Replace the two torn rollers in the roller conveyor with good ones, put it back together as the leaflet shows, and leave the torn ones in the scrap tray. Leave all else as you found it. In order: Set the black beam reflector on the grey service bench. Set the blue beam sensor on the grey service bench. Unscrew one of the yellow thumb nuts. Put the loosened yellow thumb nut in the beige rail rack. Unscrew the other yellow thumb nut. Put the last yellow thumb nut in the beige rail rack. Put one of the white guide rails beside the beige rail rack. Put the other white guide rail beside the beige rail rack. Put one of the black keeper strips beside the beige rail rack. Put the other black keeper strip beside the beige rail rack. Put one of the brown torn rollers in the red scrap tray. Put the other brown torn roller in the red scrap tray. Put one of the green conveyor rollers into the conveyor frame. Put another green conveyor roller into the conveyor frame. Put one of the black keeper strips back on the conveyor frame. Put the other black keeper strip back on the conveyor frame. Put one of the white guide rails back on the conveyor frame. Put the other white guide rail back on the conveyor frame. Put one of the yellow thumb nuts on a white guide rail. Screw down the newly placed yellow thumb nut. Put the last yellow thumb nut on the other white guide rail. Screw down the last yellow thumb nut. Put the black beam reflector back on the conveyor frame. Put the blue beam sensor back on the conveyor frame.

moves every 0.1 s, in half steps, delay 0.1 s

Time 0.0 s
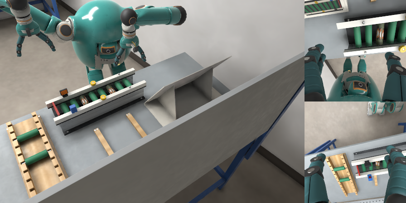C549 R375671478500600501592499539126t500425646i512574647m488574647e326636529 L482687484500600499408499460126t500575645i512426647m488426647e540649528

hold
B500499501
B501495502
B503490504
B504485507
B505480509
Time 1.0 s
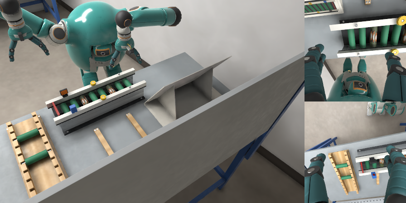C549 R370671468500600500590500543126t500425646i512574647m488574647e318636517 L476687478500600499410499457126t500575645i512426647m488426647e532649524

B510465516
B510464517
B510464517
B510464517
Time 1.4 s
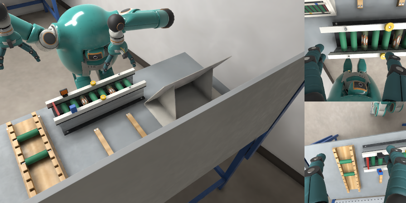C549 R363671455500600501588500547126t500425646i512574647m488574647e310636501 L469687470500600499412499452126t500575645i512426647m488426647e523649519

B510465516
B510466516
B509468515
B508471513
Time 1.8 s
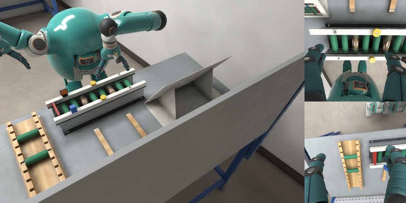C549 R356671439500600501585499552126t500425646i512574647m488574647e300636481 L461687461500600499415499448126t500575645i512426647m488426647e511649512

B507475512
B506479510
B505483508
B503487506
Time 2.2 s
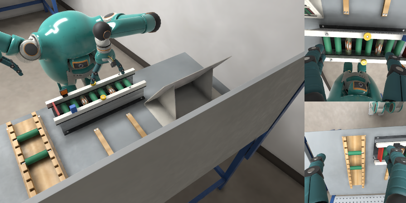C549 R353671431500600501584499555126t500425646i512574647m488574647e296636472 L457687456500600499417500445126t500575645i512426647m488426647e506649509

B502492504
hold
hold
hold
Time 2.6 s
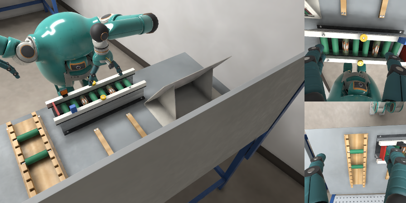C549 R352671427500600501583499556126t500425646i512574647m488574647e294636468 L456687453500600499417500444126t500575645i512426647m488426647e504648507

hold
hold
Rt500504500i500496500m500496500 L519502510t500496500i500504500m500504500
Rt500512500i500488500m500488500 L543506523t500488500i500512500m500512500
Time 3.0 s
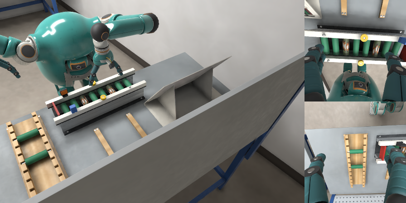C549 R352671428500600501583499556126t500425646i512574647m488574647e294636468 L456687454500600499417500444126t500575645i512426647m488426647e504649507

L566510535t500488500i500512500m500512500
Rt500510499i500490499m500490499 L582512544t500490500i500511500m500511500
Rt500507499i500490499m500490499 L593512549t500493500i500511500m500511500
Rt500506500i500489500m500489500 L596512552t500495500i500511500m500511500
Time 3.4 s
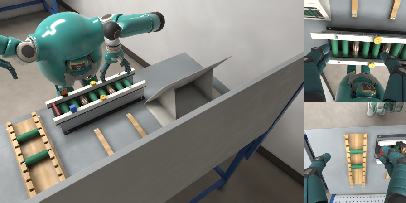C549 R352671428500600501583499556106t500438646i512561647m488561647e294636468 L469689461500600499417499444106t500562646i512439647m488439647e514652518

Rt500506500i500488500m500488500 L596512552t500495500i500511500m500511500e541514583
Rt500506500i500487500m500487500 L598514551502500499500t500494500i500511500m500511500e535514583
Rt500508500i500488500m500488500 L598514551t500492500i500511500m500511500e529514583
Rt500508500i500488500m500488500 L598512551t500491500i500511500m500511500
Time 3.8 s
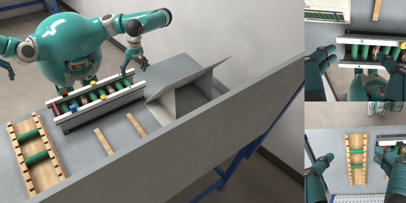C549 R352671428500600501583499556084t500445645i512547647m488547647e294636468 L491692472500600499417499444086t500555646i512453647m488453647e524656536

Rt500509500i500488500m500488500 L596512552t500491500i500512500m500512500
Rt500509500i500488500m500488500 L593512549t500491500i500512500m500512500
Rt500509500i500488500m500488500 L579512541t500491500i500511500m500511500
Rt500510500i500488500m500488500 L561508533t500491500i500506500m500506500
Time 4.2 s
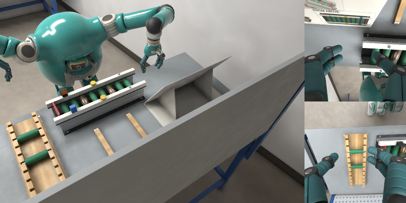C549 R352671428500600501583499556060t500455646i512533647m488533647e294636468 L512695483500600499417500444062t500545646i512466647m488466647e528659553

Rt500512500i500489500m500489500 L534504517t500489500i500504500m500504500
Rt500512500i500495500m500495500 L510502505t500488500
Rt500512500i500496500m500496500 Lt500489498i500510498m500510498
Rt500512500 Lt500497500i500501500m500501500
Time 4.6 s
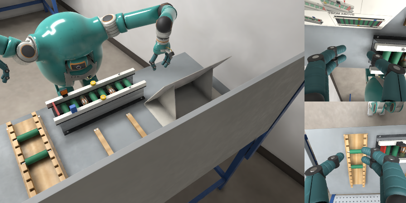C549 R352671428500600501583499556034t500469646i512520647m488520647e294636468 L521696488500600499417500444042t500532646i512473647m488473647e528660559

Rt500510497i500490497m500490497 Lt500499500i500499500m500499500
Rt500503500i500499500m500499500
Rt500508497i500494498m500494498 Lt500499500
R502504499501498497500t500519492i500487495m500487495
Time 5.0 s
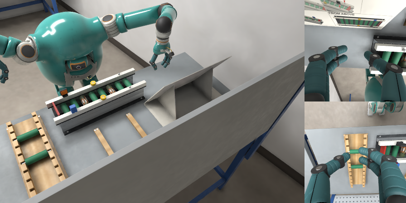C549 R352671428500600501583499556017t500480644i512515646m488515646e294636468 L521696488500600500417500444036t500528646i512474647m488474647e528660559

R504510499503494497500t500500501i500503501m500503501
R508516497504488494500e491524476
R511520496505482492500t500489505e488536462
R516526496508478488500e488542455
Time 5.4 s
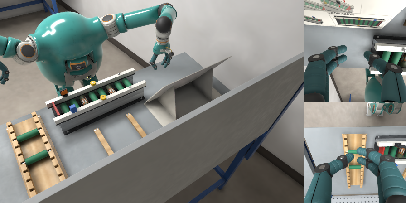C549 R353673427503600503580496560011t500486644i512514645m488514645e293639466 L521696488500600500417500444036t500527646i512474647m488474647e528660559

R525530497510474488500e494546449
R534532500508468488500e501550440
R544534503508462488500e508554431
R551534507508458488500e519554425
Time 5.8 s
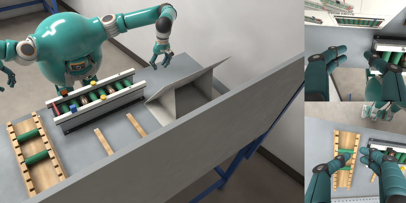C549 R359679427510599510565485574019t500481645i512517646m488517646e292649455 L520696488500600500417500444036t500527646i512474647m488474647e528661559

R560532512507454489500e533552422
R568528517505450490500e545548421
R573524524503446490500e560536425 L500500500501500502500
R574518532500444494500e571530427
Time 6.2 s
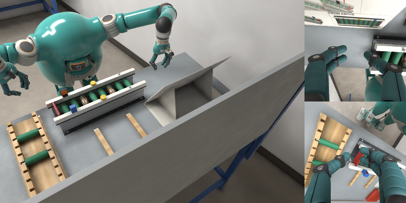C549 R371686430513597520535477591019t500481645i512517646m488517646e299660438 L520696488501600500417500444036t500527646i512474647m488474647e528660559

R574514539497444497500e578516435
R571512542495446498500e585510443
R565506544493448498500e583500454
R557504545492450501500e585490464
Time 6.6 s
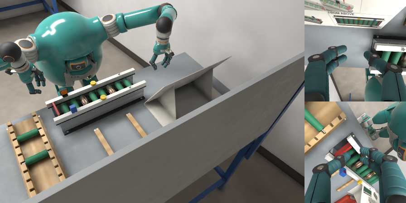C549 R387690438507597522493478597019t500481645i512517646m488517646e316665423 L520696488500600500417500444036t500527646i512474647m488474647e528660558

R549504546490454502500e583490471
R541504542490460502500e574486481
R533502537490466502500e562482490
R526500531491472503500e553482493
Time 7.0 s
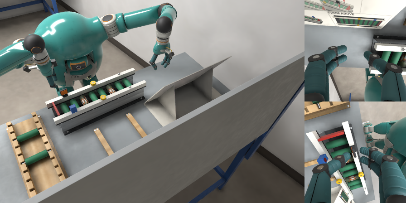C549 R398691447498599516460485590019t500481645i512517646m488517646e334662416 L521696488500600500417500444036t500527646i512474647m488474647e528660558

R519500523492478503500e542484497
R512502515496486501500
R505502507
R501500502 L500500500
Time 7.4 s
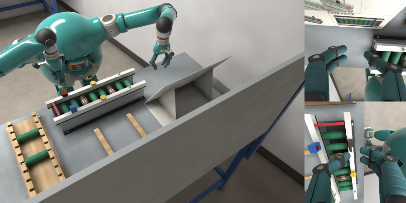C549 R403691453494599509445489582019t500481645i512517646m488517646e344659415 L521696488500600500417500444036t500527646i512474647m488474647e528661558

R500500500500500500500
hold
R500500500
R499508498
R500526496e485500501
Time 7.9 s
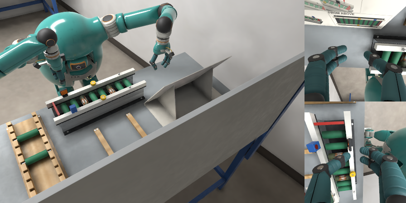C549 R403691453494599509444489582019t500481645i512517646m488517646e344659415 L521696488500600500417500444036t500527646i512474647m488474647e528661558

R503546490e479502501
R502558489
R503562490
R502556495
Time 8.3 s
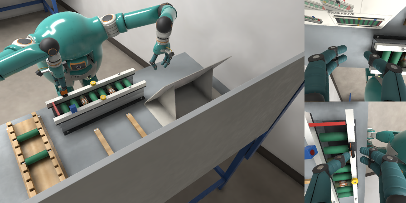C549 R403702451494599509445489582019t500481645i512518646m488518646e341661415 L521696488500600500417500444036t500527646i512474647m488474647e528660559

R501542497t500505500i500495500m500495500
R500526500
R498514501t500505500i500495500m500495500
Rt500505500i500495500m500495500
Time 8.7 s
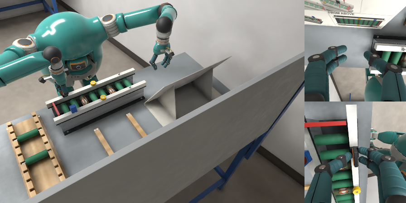C549 R403710450494599509445489582011t500485645i512514647m488514647e340665414 L521696488500600500417500444036t500527646i512474647m488474647e528660559

Rt500505500i500495500m500495500
Rt500499500i500495500m500495500
Rt500504498i500498499m500498499
Rt500516492i500489495m500489495
R502500499t500527485i500482490m500482490
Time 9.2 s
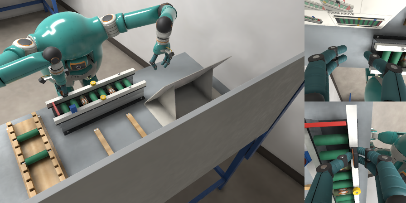C549 R403710450494599509445489582006t500487646i512510647m488510647e340666414 L521696488500600500417500444036t500527646i512474647m488474647e528660559

R502492499t500531482i500477488m500477488
R500476500t500529482
R502456499t500528483
R504444494
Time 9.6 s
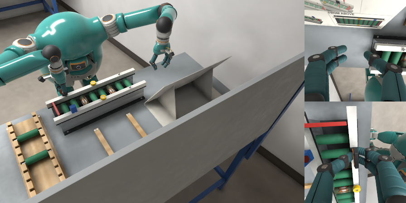C549 R403706450494599509445489583002t500490645i512509646m488509646e340665414 L521696488500600500417500444036t500527646i512474647m488474647e528660559

R515438477i500477488
R533440450e521472505
R549454424e527462509
R560482408e533470507
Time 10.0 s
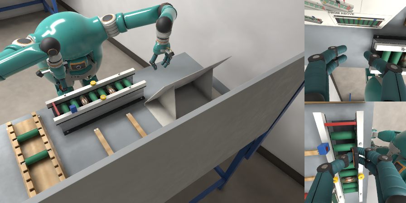C549 R409693442494599510445489582002t500490645i512509646m488509646e344660415 L521696488500600500417500444036t500527646i512474647m488474647e528660559

R566510401e539484502
R565530399e546500498
R564542402e553518493
R561554405e557530492
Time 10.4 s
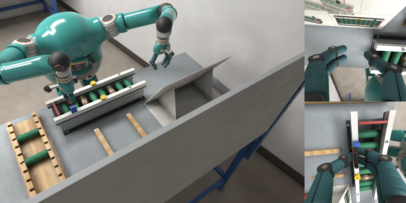C549 R423696421494599510445488582002t500490645i512509646m488509646e352656416 L521696488500600500417500444036t500527646i512474647m488474647e528660558

R558564410e557534494
R556576415
R552582421496500500500
R545594430
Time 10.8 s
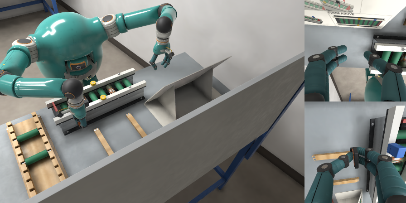C549 R435710402494599511445488582002t500490645i512509646m488509646e366663414 L521696488500600500417500444036t500527646i512474647m488474647e528661558

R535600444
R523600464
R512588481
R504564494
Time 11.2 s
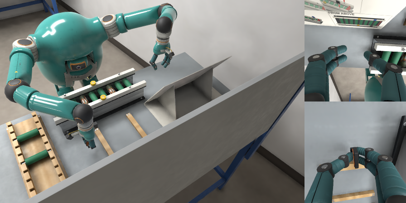C549 R442730392494599510445488583002t500490645i512509646m488509646e376674415 L521696488500600500417500444036t500527646i512474647m488474647e528661558

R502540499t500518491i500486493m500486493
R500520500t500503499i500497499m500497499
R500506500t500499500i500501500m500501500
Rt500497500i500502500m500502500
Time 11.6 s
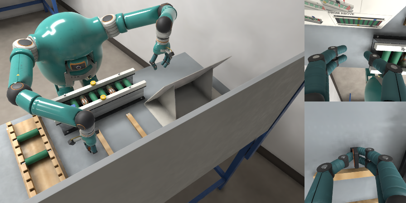C549 R442737391494599509445489583004t500489645i512510646m488510646e377678414 L520696488500600500417500444036t500527646i512474647m488474647e528661558

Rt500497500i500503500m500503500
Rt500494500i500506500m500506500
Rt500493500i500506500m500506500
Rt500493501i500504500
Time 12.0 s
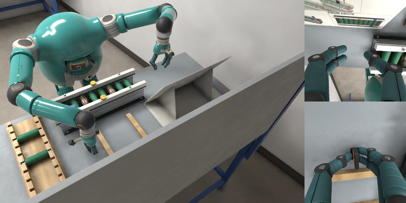C549 R442738391494599509445489583014t500484645i512515647m488515647e377679414 L521696488500600500417500444036t500527646i512474647m488474647e528661558

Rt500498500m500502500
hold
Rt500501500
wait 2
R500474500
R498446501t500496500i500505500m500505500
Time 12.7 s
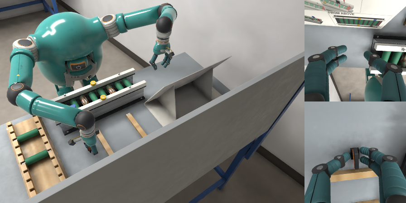C549 R442738391494599509445489583020t500481645i512518647m488518647e377679414 L521696488500600500417500444036t500527646i512474647m488474647e528661558

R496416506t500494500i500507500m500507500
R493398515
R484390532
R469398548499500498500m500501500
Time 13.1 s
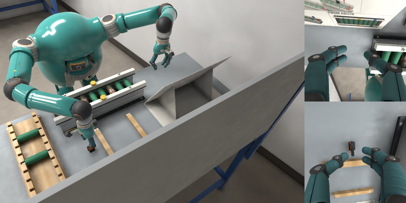C549 R441718394494599509445490583031t500475645i512524647m488524647e374667415 L521696488500600500417500444036t500527646i512474647m488474647e528661558

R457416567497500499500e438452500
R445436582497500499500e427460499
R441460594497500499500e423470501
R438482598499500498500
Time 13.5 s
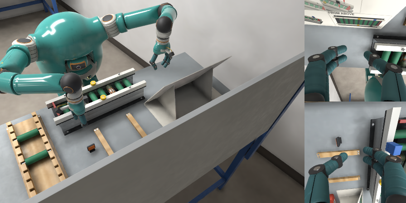C549 R432702407496600506444493583033t500475645i512525647m488524647e363660415 L521696488500600500417500444036t500527646i512474647m488474647e528660559

R445496587499500498500
R457502567499500498500
R475504537
R492504514
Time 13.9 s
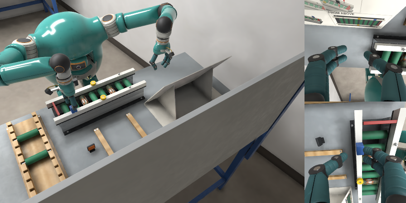C549 R420700426498600503444496583033t500475645i512525647m488524647e348657415 L520696488500600500417500444036t500527646i512474647m488474647e528660559

hold
hold
hold
hold
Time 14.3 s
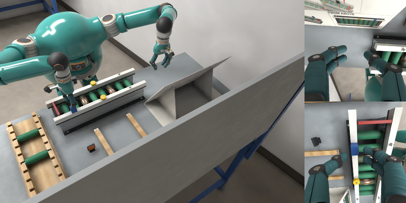C549 R419700426497600504444495583033t500475645i512525647m488524647e348657415 L521696488500600500417500444036t500527646i512474647m488474647e528660559

R502518499
R502534499
R502540499
R500536500t500504500i500496500m500496500
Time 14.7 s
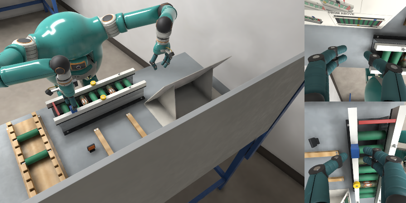C549 R420705426497600504444495583033t500475645i512525647m488524647e348659415 L521696488500600500417500444036t500527646i512474647m488474647e528660559

R501526502t500508500i500492500m500493500
R500516500t500507498i500494498m500494498
Rt500502500i500497500m500497500
Rt500504500i500496500m500496500
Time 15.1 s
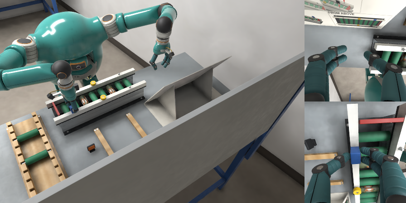C549 R420710426497600504444495583019t500482644i512518646m488518646e348661414 L521696488500600500417500444036t500527646i512474647m488474647e528660559

Rt500502501
Rt500503500i500496500m500496500
Rt500509496i500493497m500493497
Rt500519491i500485494m500485494
R500498500t500526486i500480491m500480491
R500482500
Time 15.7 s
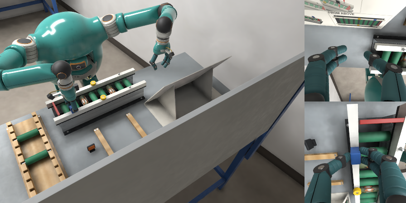C549 R420710426497600504444495583014t500484644i512516646m488516646e348661414 L521696488500600500417500444036t500527646i512474647m488474647e528660559

R500466500t500525487i500479491m500479491
R502456493
R506462481
R510486453e510490503
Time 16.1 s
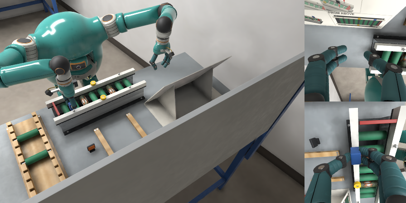C549 R420703425497600504444495583014t500485644i512516646m488516646e348659415 L520696488500600500417500444036t500527646i512474647m488474647e528660559

R515514426e512506498
R518540410
R519560408
R519570408
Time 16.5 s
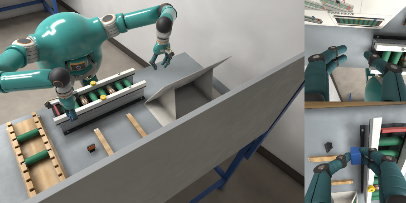C549 R424707409497600505444494583013t500485644i512516646m488516646e351661414 L521696488500600500417500444036t500527646i512474647m488474647e528661558

R520574409
R517578415
R516580424
R513572442
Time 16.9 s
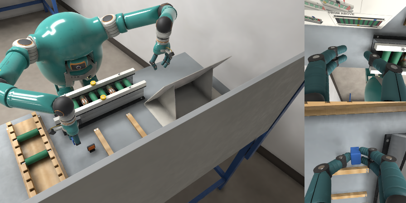C549 R428724390497600505444494583013t500485644i512516646m488516646e358670412 L521696488500600500417500444036t500527646i512474647m488474647e528661558

R510560462
R504548482
R500538496498500501500t500519492i500484494m500484494
R500522500498500501500t500507497i500494498m500494498
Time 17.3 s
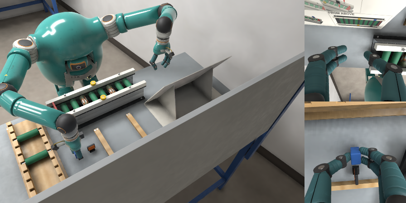C549 R429736383497600505445494583014t500485644i512516646m488516646e363677412 L521696488500600500417500444036t500527646i512474647m488474647e528661558

Rt500499500i500501500m500501500
Rt500498500i500502500m500502500
Rt500497500i500503500m500503500
Rt500496500i500504500m500504500
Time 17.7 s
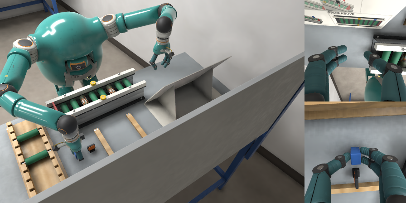C549 R429738383497600504444495583018t500482644i512518646m488518646e363678411 L521696488500600500417500444036t500527646i512474647m488474647e528661558

Rt500493500i500506500m500506500
Rt500495501
Rt500496501
hold
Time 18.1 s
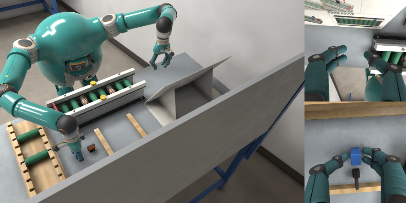C549 R429738383497600504445495583031t500476645i512524646m488524646e363678411 L521696488500600500417500444036t500527646i512474647m488474647e528661558

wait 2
R500476500 L482502496500518500500
R500448500 L459504492500540500500
R491420503 L434506488500564500500e499494479
R477404508 L415506484500580500500
